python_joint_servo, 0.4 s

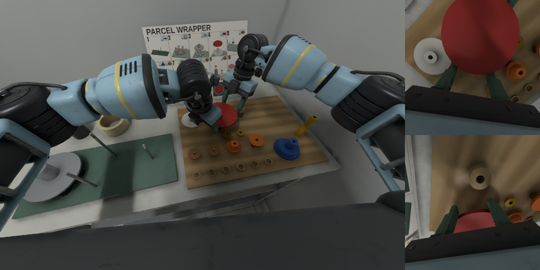R joints 114 26 -80 68 -84 93 -89, 605 -152 63, -15 19 -97, -76 -65 -1, 61. L joints 116 12 -87 94 -104 79 -147, 518 -51 65, 19 -21 -96, -76 -65 -1, 60. Torso joints 351. Base. Head -5 54. Camera 206 -6 441, 58 -5 -81, -8 -100 0
right.servo_j([1.994, 0.449, -1.403, 1.179, -1.474, 1.624, -1.549])
right.gripper.move(0.061)
left.servo_j([2.027, 0.209, -1.519, 1.638, -1.810, 1.374, -2.565])
left.gripper.move(0.060)
torso.move(0.351)
base.move(0.000, 0.000, 0.000)
head.move(-0.080, 0.949)

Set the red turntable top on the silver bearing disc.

right.servo_j([2.011, 0.441, -1.388, 1.171, -1.445, 1.652, -1.551])
left.servo_j([2.054, 0.196, -1.501, 1.622, -1.792, 1.396, -2.562])
